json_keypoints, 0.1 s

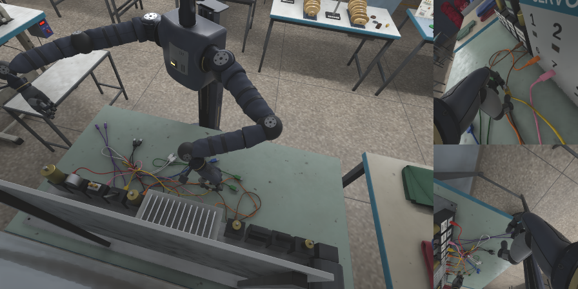R 656 -243 154, -24 91 -34, 9 -33 -94, 10, tips 18 29 107, 18 65 108, 6 43 74, -10 41 66, -22 40 59. L 409 468 29, 11 6 -99, 45 -89 0, 5, tips 19 -32 107, 19 -59 109, 7 -45 63, -11 -43 56, -22 -42 51. Base. Camera 683 678 862, -46 -34 -82, -65 76 5
{"right": {"points": [684.4, -352.5, 194.5, 654.8, -238.2, 168.0, 657.5, -248.2, 139.4], "thumb": [17.7, 28.6, 106.6], "index": [17.9, 65.0, 107.9], "middle": [6.0, 43.2, 74.2], "ring": [-10.1, 40.5, 65.8], "little": [-21.7, 39.6, 59.4]}, "left": {"points": [395.6, 460.2, 148.0, 414.8, 456.7, 28.9, 403.7, 478.7, 29.1], "thumb": [19.2, -32.3, 107.2], "index": [18.9, -59.2, 109.0], "middle": [6.6, -44.8, 62.7], "ring": [-10.6, -42.7, 56.0], "little": [-21.9, -41.8, 50.9]}, "base": [0.0, 0.0, 0.000]}

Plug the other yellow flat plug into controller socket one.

{"right": {"points": [684.5, -352.4, 194.4, 654.8, -238.1, 168.0, 657.5, -248.2, 139.3], "thumb": [17.4, 28.3, 106.1], "index": [17.9, 65.6, 107.9], "middle": [5.9, 43.5, 73.9], "ring": [-10.0, 40.5, 65.9], "little": [-21.6, 39.6, 59.5]}, "left": {"points": [395.7, 459.4, 146.8, 413.8, 457.8, 27.8, 404.8, 475.7, 27.8], "thumb": [21.0, -52.3, 94.3], "index": [22.4, -39.6, 95.3], "ring": [-10.1, -42.2, 56.3], "little": [-21.4, -41.8, 50.8]}}
